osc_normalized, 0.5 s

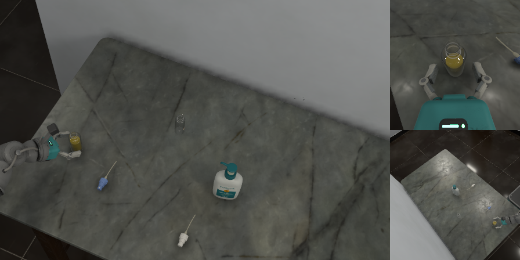R 809 -89 33, 72 -50 -47, -57 -82 0, 64. Camera 210 -633 1379, 50 15 -85, 38 -92 7

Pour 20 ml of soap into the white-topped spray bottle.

[0.056, -0.041, 0.000, 0.000, 0.000, 0.000, -0.82]
